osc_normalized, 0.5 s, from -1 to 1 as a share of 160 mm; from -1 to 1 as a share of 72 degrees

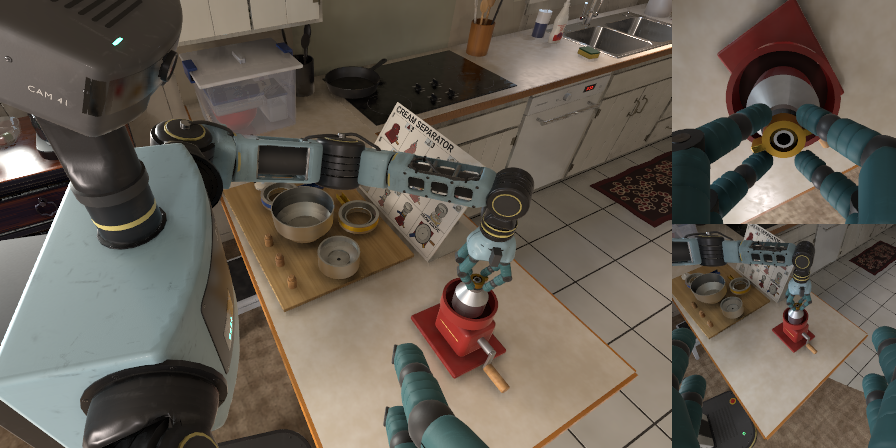R 309 -298 660, 40 75 -53, 89 -45 4, 112, tips 19 -66 131, 19 66 131, -19 66 131, -19 -66 131. L 589 97 220, 0 0 -100, 94 -34 0, 15, tips 19 16 130, 19 -16 130, -19 -16 131, -19 16 130. Base. Camera 198 -347 864, 15 71 -69, 98 -21 0

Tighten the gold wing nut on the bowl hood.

[0.000, 0.000, 0.000, 0.000, 0.000, 0.000, -1.00, 0.000, 0.000, 0.000, 0.000, 0.000, 0.000, 0.000, 0.000, 0.000, 0.000, 0.000, 0.000, -0.001, 0.001, -0.007, 0.002, 0.002, 0.489, 0.22, 0.001, 0.086, 0.004, 0.000, -0.092, 0.004, 0.000, -0.091, 0.003, 0.000, 0.092, 0.005, 0.000, 0.000, 0.000]
